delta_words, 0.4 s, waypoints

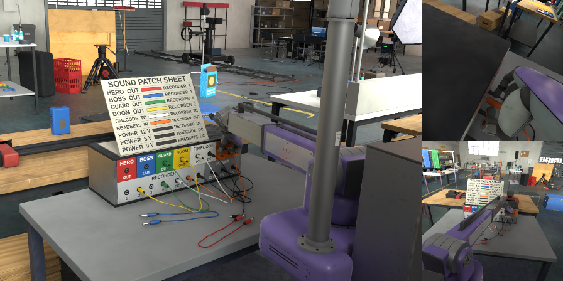R 85 621 1934, -32 93 17, 74 14 65, 4, tips 17 30 104, 18 65 105, 7 34 82, -8 30 72, -18 31 65. Base. Camera 751, 1 28 96, 100 -4 0

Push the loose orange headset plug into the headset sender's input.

R right 4 down 7 near 4 tipaway 1 tipleft 1 open 1t500500500i500500500m500502504r500501504l500500504 B500500500
